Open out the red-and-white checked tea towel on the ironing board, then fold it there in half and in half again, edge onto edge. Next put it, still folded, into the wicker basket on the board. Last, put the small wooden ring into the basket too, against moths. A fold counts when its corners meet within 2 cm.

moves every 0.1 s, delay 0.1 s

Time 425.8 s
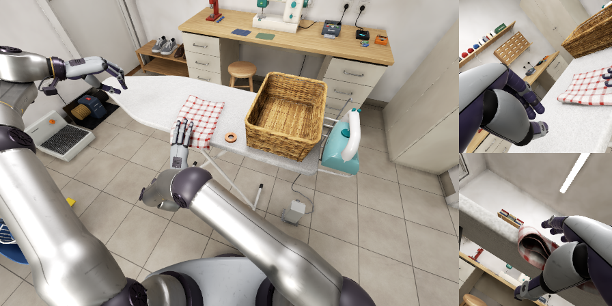C553 R453653380516538591506407537106t521519641i532646619m506654625r479647618 L401600398534589530425545453012t517463637i524434638m505434638r487433634

Rt500501500
R500500500
R500499501
R501495503
R501490505
R501486505
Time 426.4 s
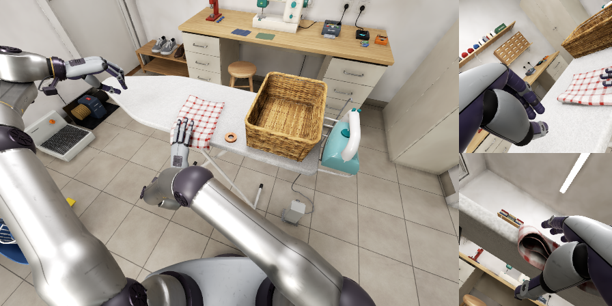C553 R453652381516538591506407537106t521519641i532646619m505654625r479647618 L401600398534589530425545453012t517463637i524434638m505434638r487433634

R500485502
R499488495
R498489488
R497489486
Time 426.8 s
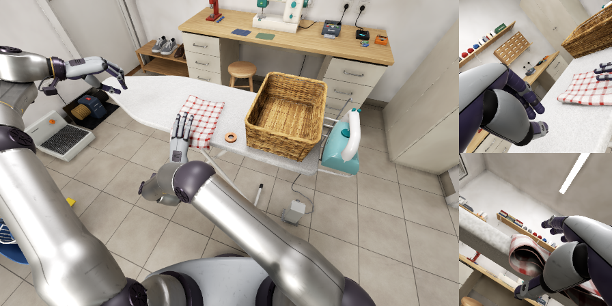C553 R453646381515538591506407537106t521519641i532646619m505654625r479647618 L401600398534589530425545453012t517463637i524434638m505434638r487433634

R498487488
R499485491
R500484493
R501483496
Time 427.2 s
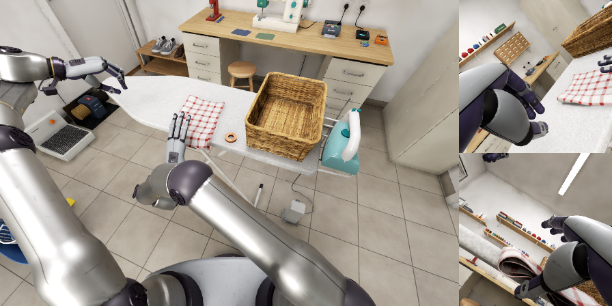C553 R452640376515538591506407537106t521519641i532646619m505654625r479647618 L401600398534589530425545453012t517463637i524434638m505434638r487433634

R503484497
R504486498
R504489499
R503494500
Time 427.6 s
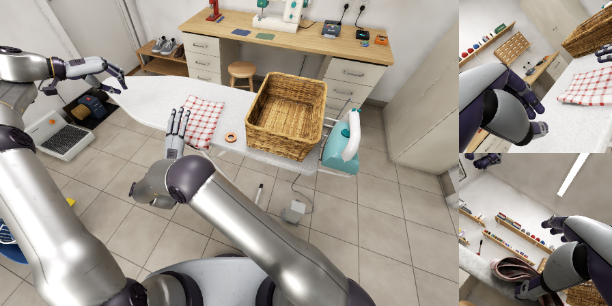C553 R453634375515538591506407537106t521519641i532646619m505654625r479647618 L401600398534589530425545453012t517463637i524434638m506434638r487433634

hold
hold
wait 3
R500501500
R503503499
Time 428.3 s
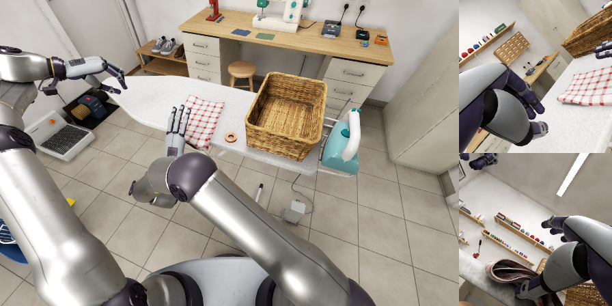C553 R454633375516538591506407537106t521519641i532646619m505654625r479647618 L401600398534589530425545453012t517463637i524434638m505434638r487433634

R507505499
R510505498
R511504497498500501500
R510502496
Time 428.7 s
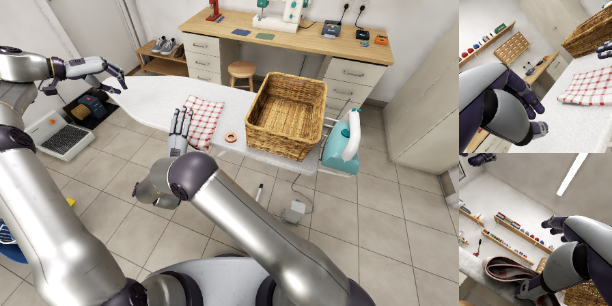C553 R457635374515538591506407537106t521519641i532646619m505654625r479647618 L401600398534589530425545453012t517463637i524434638m506434638r487433634

R509500497498500500500
R505500498
hold
R500500500
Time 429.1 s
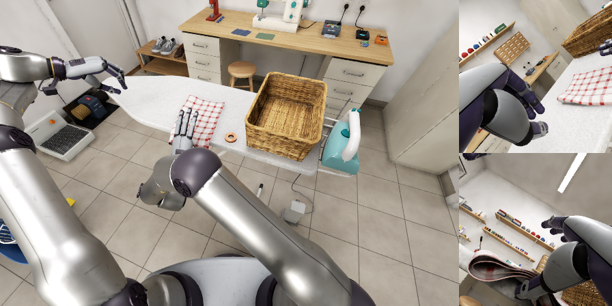C553 R460635373515540590506408540106t521519641i532646619m505654625r479647618 L401600398534589530425545453012t517463637i524434638m505434638r487433634

hold
R500500500i499495505m500495504r500496503
Rm500483510r502485510
Ri498485510m500483510r502484510
Ri498485509m500483508r502484509
